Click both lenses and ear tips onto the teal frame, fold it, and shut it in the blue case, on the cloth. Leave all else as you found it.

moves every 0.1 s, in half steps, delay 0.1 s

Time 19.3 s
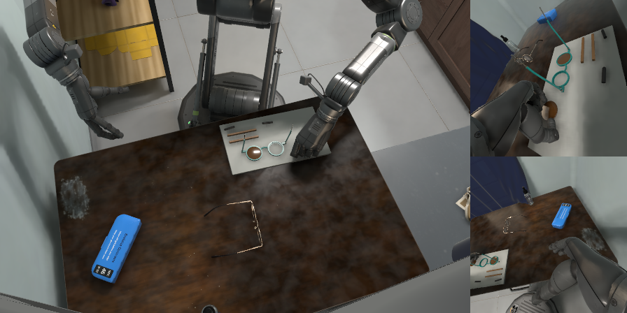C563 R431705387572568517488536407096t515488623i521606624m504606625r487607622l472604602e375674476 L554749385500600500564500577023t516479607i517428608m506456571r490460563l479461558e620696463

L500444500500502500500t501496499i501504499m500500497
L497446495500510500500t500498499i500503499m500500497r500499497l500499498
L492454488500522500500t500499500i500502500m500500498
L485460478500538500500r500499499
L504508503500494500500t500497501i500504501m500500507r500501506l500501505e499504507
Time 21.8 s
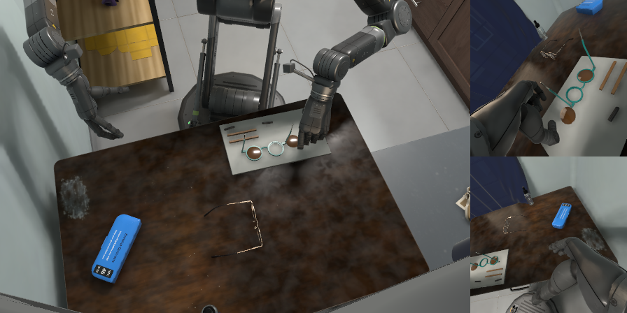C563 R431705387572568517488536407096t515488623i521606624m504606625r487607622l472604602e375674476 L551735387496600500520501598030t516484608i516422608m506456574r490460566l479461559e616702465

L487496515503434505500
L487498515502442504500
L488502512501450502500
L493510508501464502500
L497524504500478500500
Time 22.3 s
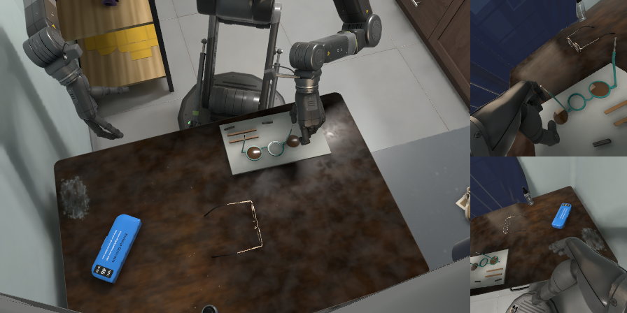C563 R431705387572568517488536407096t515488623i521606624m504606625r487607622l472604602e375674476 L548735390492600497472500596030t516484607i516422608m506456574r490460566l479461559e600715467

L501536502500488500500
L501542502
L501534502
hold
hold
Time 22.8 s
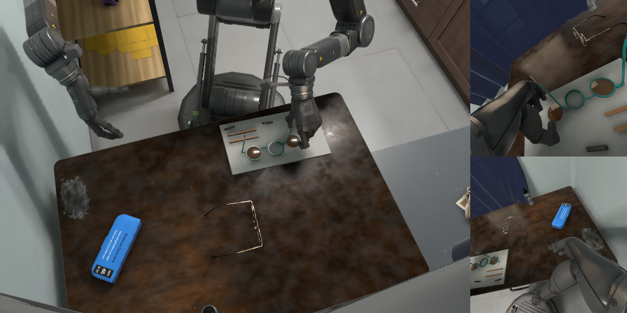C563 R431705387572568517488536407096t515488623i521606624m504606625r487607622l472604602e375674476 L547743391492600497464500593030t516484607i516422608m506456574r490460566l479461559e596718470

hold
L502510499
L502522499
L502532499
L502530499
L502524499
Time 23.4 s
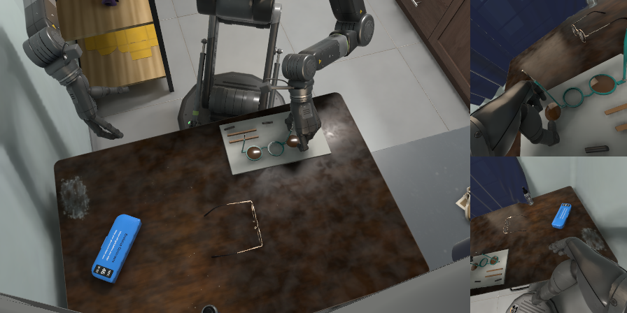C563 R431705387572568517488536407096t515488623i521606624m504606625r487607622l472604602e375674476 L547747391492600497465500594030t516484607i516422608m506456574r490460566l479461559e596718472

L500514500
L500506500
hold
hold
L502502499503502501500
L502502499505502502500
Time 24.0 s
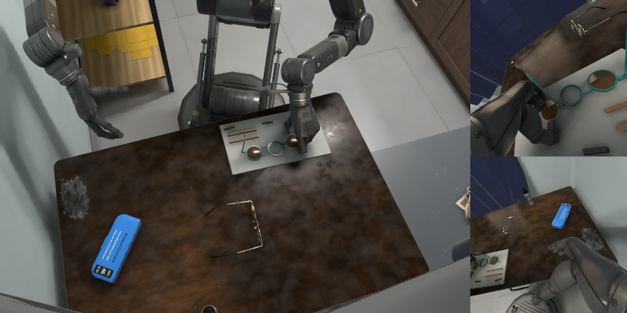C563 R431705387572568517488536407096t515488623i521606624m504606625r487607622l472604602e375674476 L547750391492600497465500594030t516484607i516422608m506456574r490460566l479461559e595718473

hold
hold
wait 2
Lt501495500i501505501
hold
L501502502
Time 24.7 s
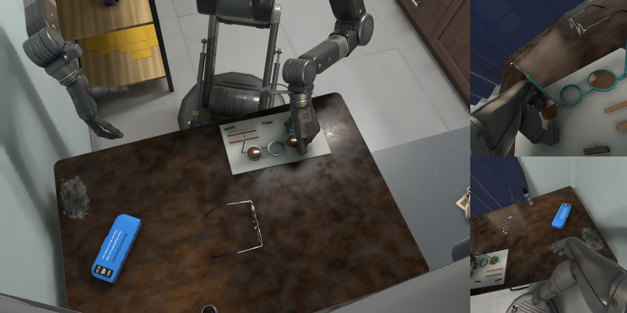C563 R431705387572568517488536407096t515488623i521606624m504606625r487607622l472604602e375674476 L548750391491600499465498594029t516483607i516423607m506456574r490460566l479461559e595718472

Lt500497499i500505500
Li500505500
Lt500501500i500501500
Lt500500499i500502499m500500499r500500499
Lt500498499i500503499m500500497r500500497l501500497
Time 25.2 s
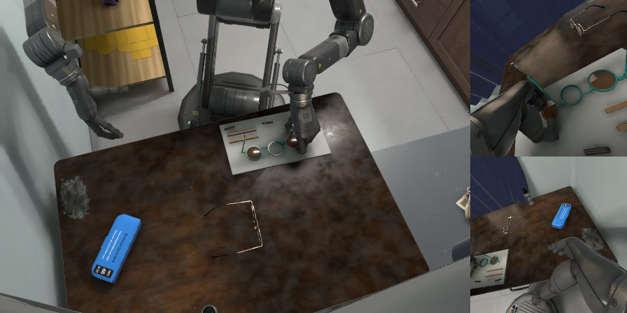C563 R431705387572568517488536407096t515488623i521606624m504606625r487607622l472604602e375674476 L548750390491600499465498594023t516480606i517427608m506456574r490460566l479461559e596718472

hold
L500498500t500496500i500505500m500500497r500500497
Lm500500497r500500497l500500497
L500496500m500500497
L500492500i501504499m500500497r500500497
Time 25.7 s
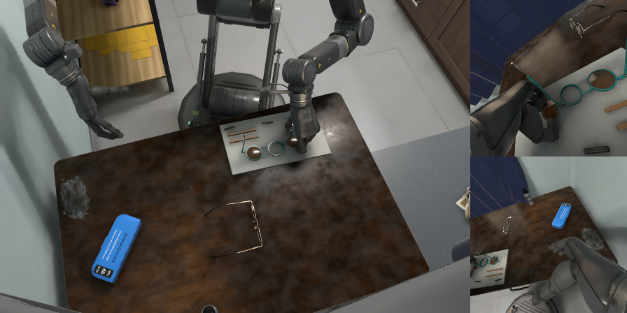C563 R431705387572568517488536407096t515488623i521606624m504606625r487607622l472604602e375674476 L548750391491600499465498594023t516480607i517428608m506456570r491460562l479461556e595718472

L502486499m500500497l500499498
L502480499
L503478501m500500497r499499498
hold
Ll500499499
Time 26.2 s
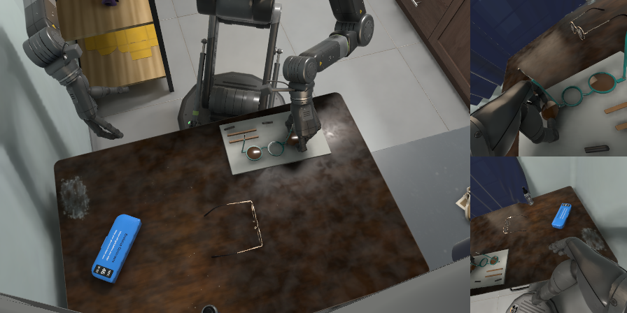C563 R431705387572568517488536407096t515488623i521606624m504606625r487607622l472604602e375674476 L547747391491600499465498594023t516480607i517428608m506456566r490460559l479460553e595718471

Lr500498499
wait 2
L503476501
L505452502
L508426503
L509418505
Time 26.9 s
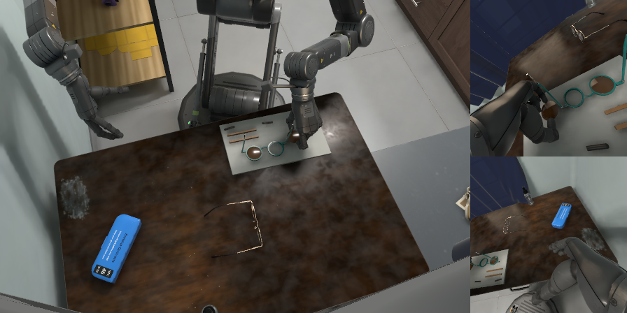C563 R431705387572568517488536407096t515488623i521606624m504606625r487607622l472604602e375674476 L548742391491600499465498594023t516479607i517428608m506456564r490457557l478459552e596717470

L507422506
L506438504502506499500
L503452505502520499500
L502460508500536500500e539474488
L500458513501550502500e555466494
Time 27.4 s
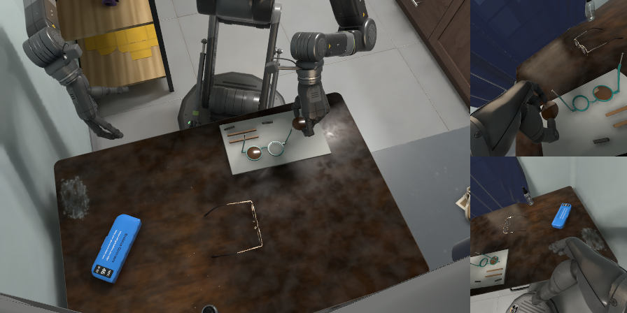C563 R431705387572568517488536407096t515488623i521606624m504606625r487607622l472604602e375674476 L549726392491600500470498595023t516479607i517428608m506456564r490457557l478459552e597716463

L499456516501562502500
L495456513499568503500
L493458512498570501500
L492460511499570503500
L491462509501570502500
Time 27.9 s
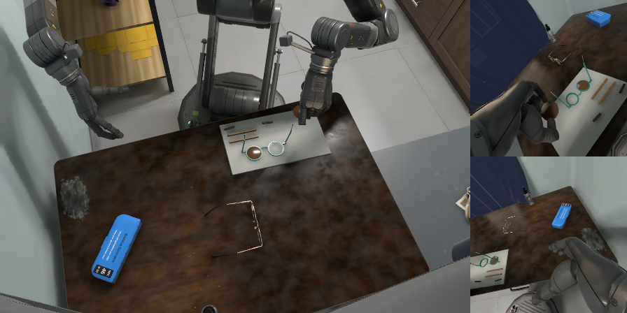C563 R431705387572568517488536407096t515488623i521606624m504606625r487607622l472604602e375674476 L548716395492600504519498598023t516479607i517428608m506456564r490457557l478459552e610706462

L489464505501570502500
L485468501499570503500t501496498
L483472497499570503500
L481478493501570502500e494484454
L481482489501570502500e481490447
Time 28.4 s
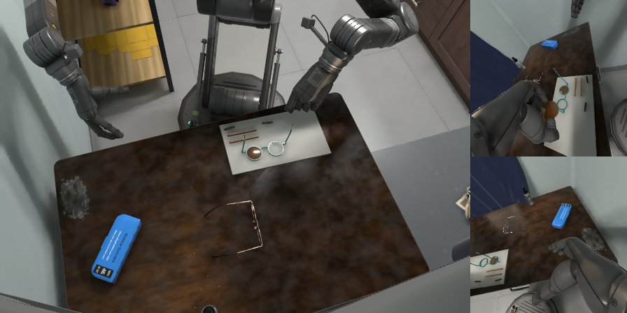C563 R431705387572568517488536407096t515488623i521606624m504606625r487607622l472604602e375674476 L545708397495600508570498571022t517479607i517428608m506456564r490457557l478459552e617697455

L478490486501570502500e471496443
L478496482499570503500
L477502480498570501500
L478508477498570501500
L479514474500570500500
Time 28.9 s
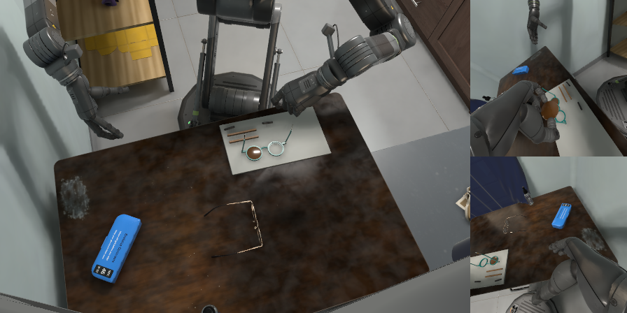C563 R431705387572568517488536407096t515488623i521606624m504606625r487607622l472604602e375674476 L540706393499600509598499520022t517479606i517428608m506456564r490457557l478459552e610695441

L479520474500570500500
L480522472498568501500e458476438
L481524474498564501500e471462443
L486524476498556501500e480456448
L490524483501548502500e480462458
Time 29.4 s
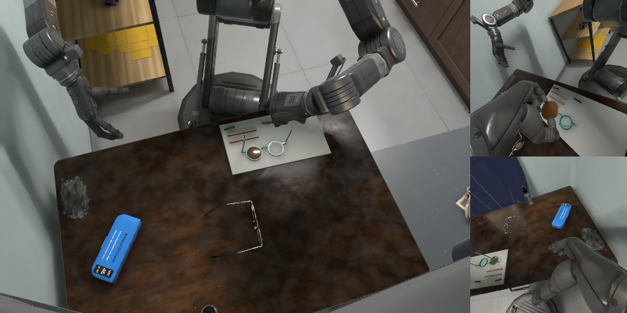C563 R431705386572568517488536407096t515488623i521606624m504606625r487607622l472604602e375674476 L535711386504600508593499464022t517479606i517428608m506456564r490457557l478459552e600690426

L495526489500536500500e486470471
L497538495498522501500e496482486
L500558500e501504502
L503582501e497522512
L503598501500500500500
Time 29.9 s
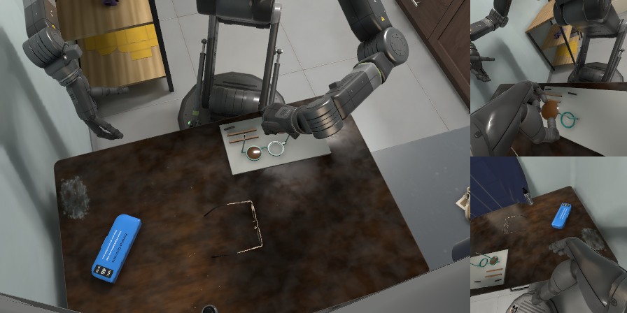C563 R431705386572568517488536407096t515488623i521606624m504606625r487607622l472604602e375674476 L533720383505600507581500441022t517479606i517428608m506456564r490457557l478459552e597684420

L501598502
L501588502
L501566502
L501548502
L501526502
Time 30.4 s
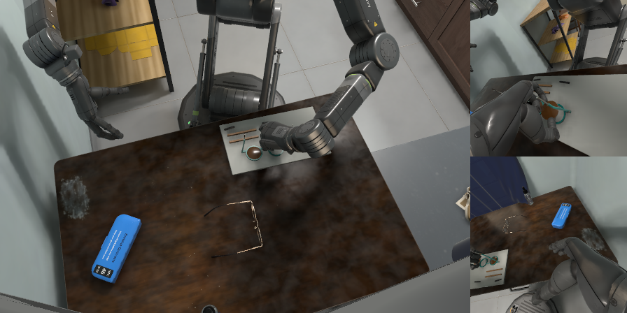C563 R431705386572568517488536407096t515488623i521606624m504606625r487607622l472604602e375674476 L534742383506600508581500441022t517479606i517428608m506456564r490457557l478459552e594691423

hold
hold
hold
Lt500497500i500505498
hold
hold
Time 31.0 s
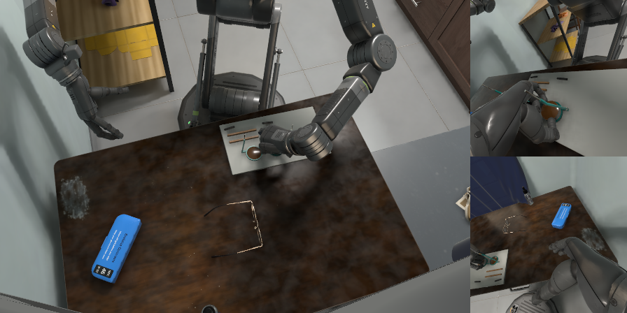C563 R431705386572568517488536407096t515488623i521606624m504606625r487607622l472604602e375674476 L534746383506600507581500441022t517479607i517428608m506456564r490457557l478459552e593693424

L504496503
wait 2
L501498502
hold
L501502502
L499510503
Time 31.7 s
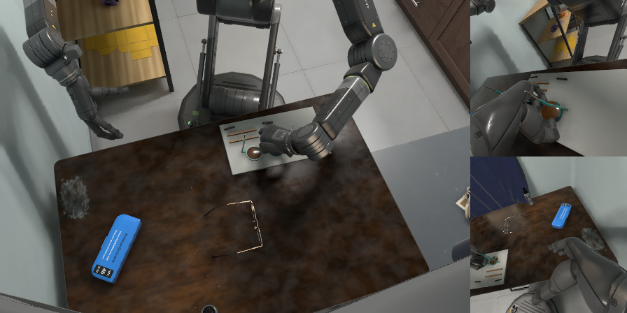C563 R431705386572568517488536407096t515488623i521606624m504606625r487607622l472604602e375674476 L534745384506600507581500441023t517480607i517428608m506456564r490457557l478459552e593693424

L499516503
L501516502
L501510502
L501504502
hold
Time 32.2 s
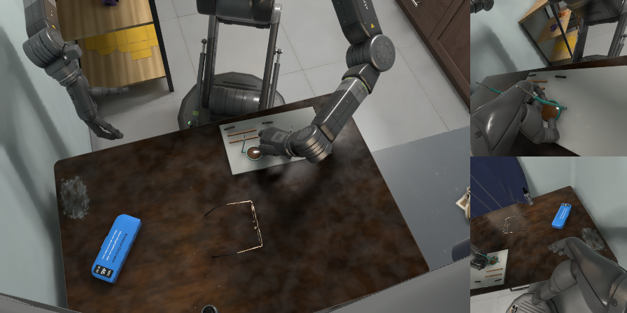C563 R431705386572568517488536407096t515488623i521606624m504606625r487607622l472604602e375674476 L534748384506600507581500441023t517480607i517428608m506456564r490457557l478459552e593694424

hold
Lt500497499i501503499
Lt500499500i500501500
Lt500501500i500499500
Lt500502500
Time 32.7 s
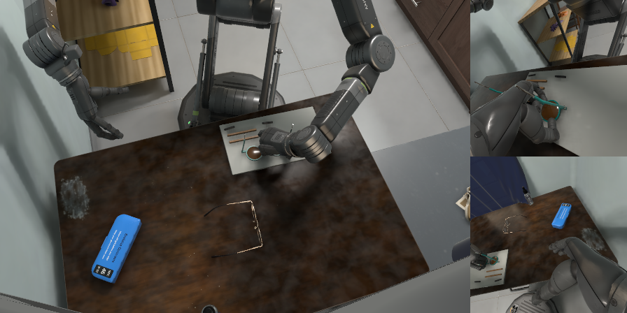C563 R431705386572568517488536407096t515488623i521606624m504606625r487607622l472604602e375674476 L534749384506600507581500441023t517480607i517428608m506456564r490457557l478459552e592694424

Lt500503500i500497500
Lt500503500i500497500
Lt499503500i499496500
hold
Lm500501504r500500502l500501502
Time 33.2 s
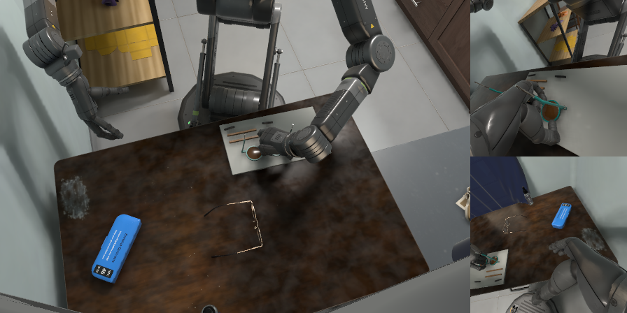C563 R431705386572568517488536407096t515488623i521606624m504606625r487607622l472604602e375674476 L534749384506600507581500441029t516484607i516424608m506456564r490457557l478459552e592694424

Lt500499500m500500506l500501504
Lm500500506r500503504l500501503
Lm500500505r500501504l501502503
L501496502m500500504l501501503
L501490502r500500502
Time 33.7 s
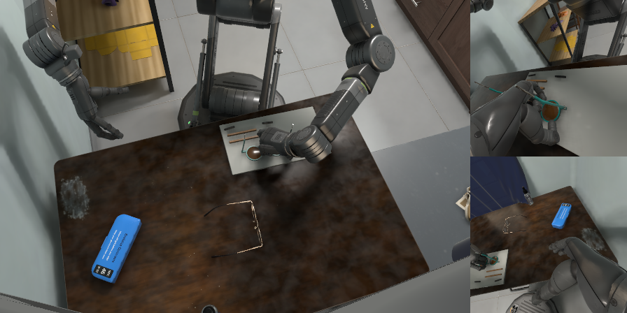C563 R431705386572568517488536407096t515488623i521606624m504606625r487607622l472604602e375674476 L534749384506600507581500441028t516483607i516423608m506457572r490459562l479461556e592694424

L501486502t500500499r500500502
L503488501r500500502l500500502
Lr500500502
hold
Lr500501501
hold
Lt501494500i501506500
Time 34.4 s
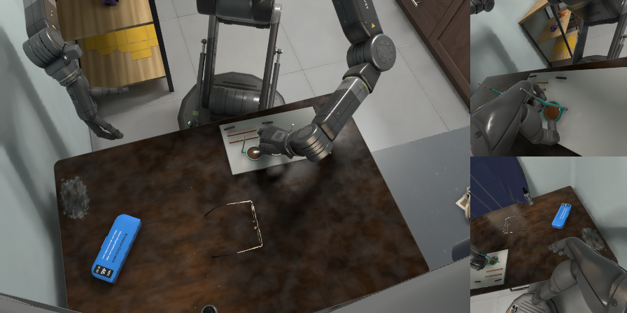C563 R431705386572568517488536407096t515488623i521606624m504606625r487607622l472604602e375674476 L534747384505600507581500441028t516483606i516423608m506456574r490460566l479461560e593693424

Lt501489500i501511500
Lt501489500i501512500
Lt500492500i501511500
Li501505500
Lt500497500i500503500
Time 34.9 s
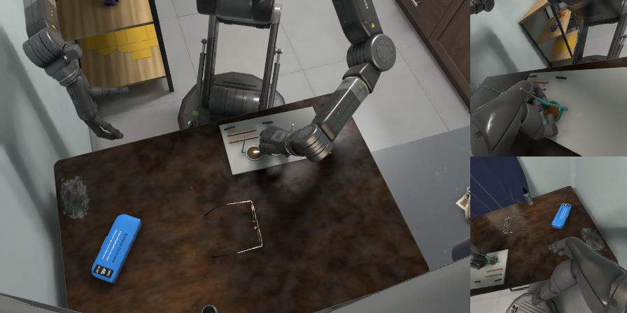C563 R431705386572568517488536407096t515488623i521606624m504606625r487607622l472604602e375674476 L534747384506600507581500441009t517471607i518437608m506456574r490460566l479461560e593693424

Lt500503499i500502499
Lt500499498i501508497m500500498r500500498l500499498
Lt500498500i500501500m500500501r500500501l500499500
Lm500500501r500500501
Lt501498500i500499500m500500501r500500501
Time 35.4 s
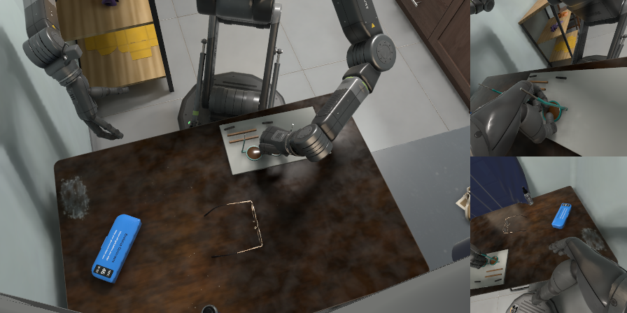C563 R431705386572568517488536407096t515488623i521606624m504606625r487607622l472604602e375674476 L534747384505600507581500441005t517468606i518442607m506457574r490460566l478461559e593693424

Lt501499500i500499500
L501500502
L501502502
L501506502
L501508502
L501512502
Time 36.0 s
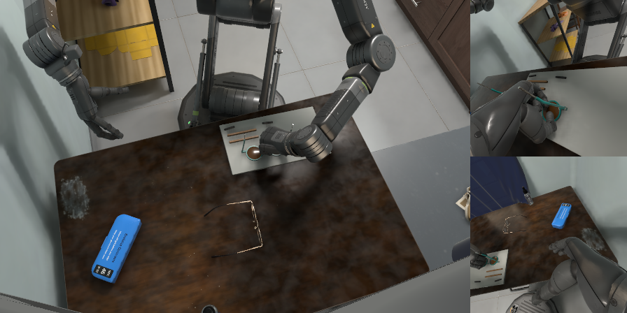C563 R431705386572568517488536407096t515488623i521606624m504606625r487607622l472604602e375674476 L534748384505600507581500441004t518467606i518440607m506457574r490460566l478460560e593693424

L501512502
L501510502
L501508502
Lt499500501i499499501
hold
L500498500i499499502
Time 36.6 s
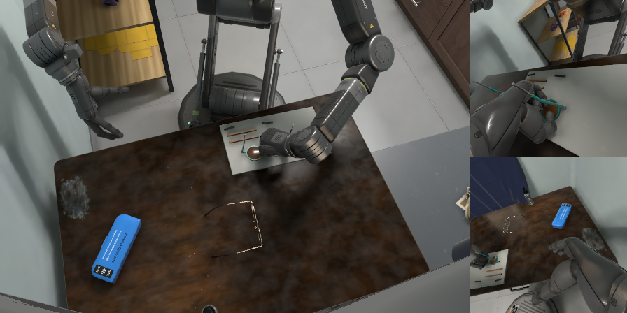C563 R431705387572568517488536407096t515488623i521606624m504606625r487607622l472604602e375674476 L534749384505600507581500441004t518467606i518440607m506457574r490460566l478460560e592694424

L501500502
Li499498502
Lt499500501
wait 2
L502488504500506500500t499502501i499496501
L501476506498512501500t500503501i499495501
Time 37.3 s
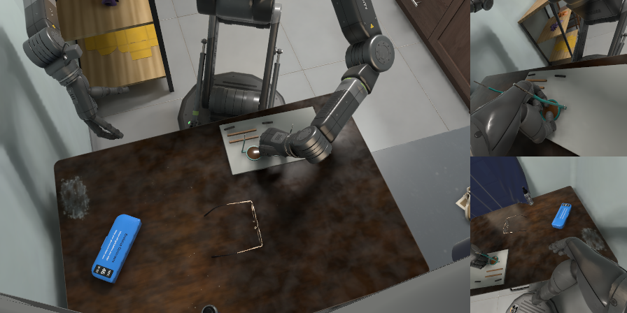C563 R431705387572568517488536407096t515488623i521606624m504606625r487607622l472604602e375674476 L534749383505600507581500441003t517466607i518440608m506457574r490460566l478460560e592694424

L497468512497526504500t500502500i499497500
L495470522497540504500t501501499i500500499
L491476533498556505500i500502499
L490480540496564506500
L490484545496564506500e489490485
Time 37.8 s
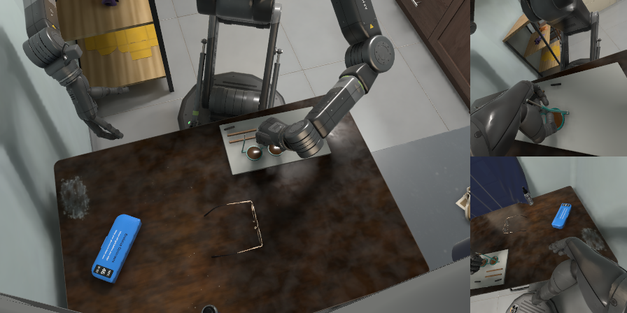C563 R431705386572568517488536407096t515488623i521606624m504606625r487607622l472604602e375674476 L532743388504600504559501419008t517469606i518437608m506457574r490460566l478460560e591692422

L492486544496560506500e496478482
L492490544498554505500e501472479
L492494544500544504500e503476483
L490498549499528503500e505490496
L488502554500514500500e508504507
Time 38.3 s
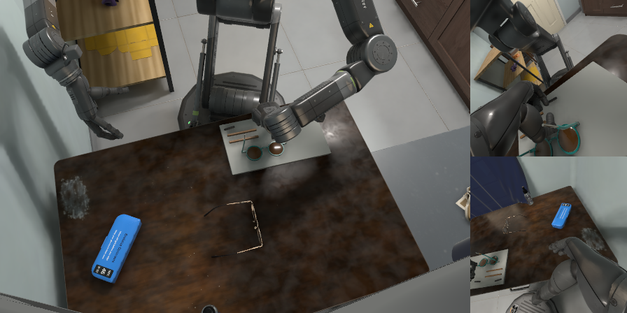C563 R431705386572568517488536407096t515488623i521606624m504606625r487607622l472604602e375674476 L530741398500600500518500402007t518469606i518437608m506457574r490460566l478460560e590688419

L489512547
L492520535
L497516517501500502500
hold
hold
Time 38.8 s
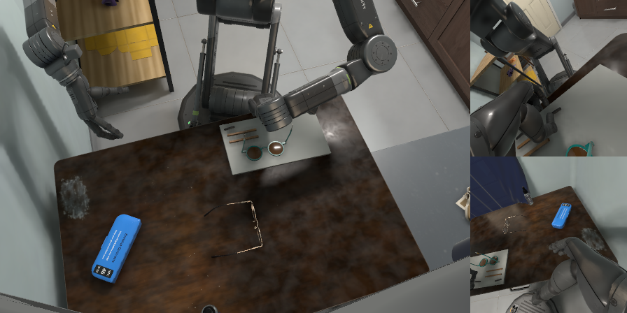C563 R431705387572568517488536407096t515488623i521606624m504606625r487607622l472604602e375674476 L528744406500600500514500401007t518469606i518437608m506457574r490460566l478460560e592690421

hold
L503512501500502500500
L504526500500504500500
L505532502
L503524501
L503512501
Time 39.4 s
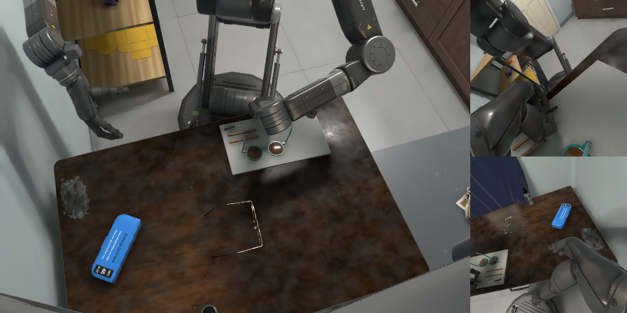C563 R431705386572568517488536407096t515488623i521606624m504606625r487607622l472604602e375674476 L528748406500600500512500401007t518469606i518437608m506457574r490460566l478460560e591691421

hold
hold
Lt500498500i500503500
Lt500495500i501505500
Li501505500
Li501505500
